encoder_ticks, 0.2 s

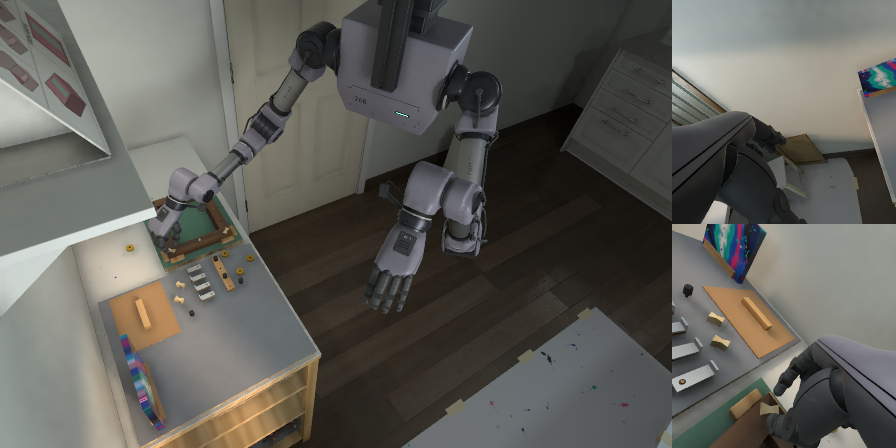R joints 1 28 78 24 -39 5, 484 -493 65, 7 -2 -100, 99 -15 7, 10, tips 15 28 124, 22 63 126, 5 43 74, -11 40 65, -27 37 59. L joints 35 16 118 -162 115 -172, 520 209 436, 0 0 -100, -100 0 0, 96, tips 15 12 123, 26 -105 124, 5 -106 125, -16 -106 122, -40 -102 103. Torso joints 709. Base. Camera 1032 306 1142, -63 -26 -73, -46 88 8
2055,2363,2938,2324,1601,2107,10,15,28,124,22,63,126,5,43,74,-11,40,65,-27,37,59,2446,2233,3394,205,3357,96,96,15,12,123,26,-105,124,5,-106,125,-16,-106,122,-40,-102,103,709,0,0,2048

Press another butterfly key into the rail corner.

2037,2373,2960,2324,1597,2121,8,15,31,124,22,63,126,5,43,74,-12,40,65,-27,38,59,2446,2233,3395,204,3358,96,96,15,12,123,26,-105,124,5,-106,125,-16,-106,122,-40,-102,103,709,0,0,2048
